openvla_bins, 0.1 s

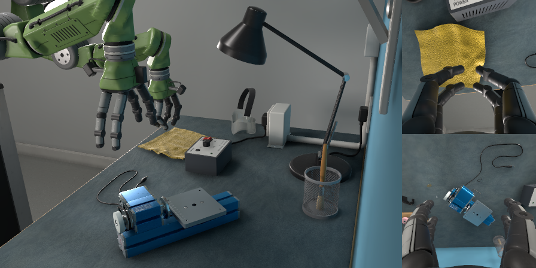R -152 -10 864, 3 92 38, 38 -36 85, 126, tips 18 -74 147, 18 74 147, -18 74 147, -18 -74 147. L -112 -34 1303, 7 90 43, -59 38 -71, 19, tips 18 19 144, 18 -16 144, -18 -16 144, -18 16 144. Camera 555, -4 -92 -38

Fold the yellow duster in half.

128 128 128 128 128 128 255 128 128 128 128 128 128 128 128 128 128 128 128 124 137 129 128 128 128 66 128 132 129 128 123 129 128 123 129 128 134 129
